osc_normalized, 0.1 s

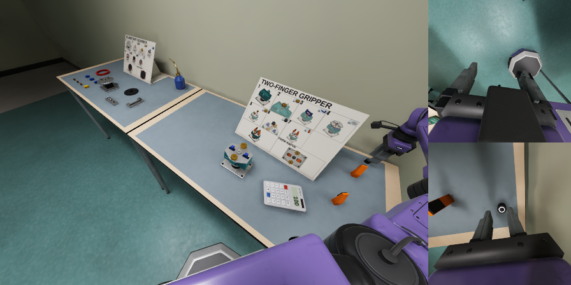R 302 -805 846, -1 1 -100, 60 -80 -1, 33. L 399 481 1074, 0 0 -100, 0 -100 0, 94. Base. Head -15 48. Camera 126 -20 1359, 65 -17 -74, -26 -97 0

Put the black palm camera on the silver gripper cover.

[0.006, -0.006, -0.031, 0.000, 0.000, 0.000, 0.30, 0.000, 0.000, 0.000, 0.000, 0.000, 0.000, -1.00, 0.000, 0.000, 0.000, 0.000, 0.000]
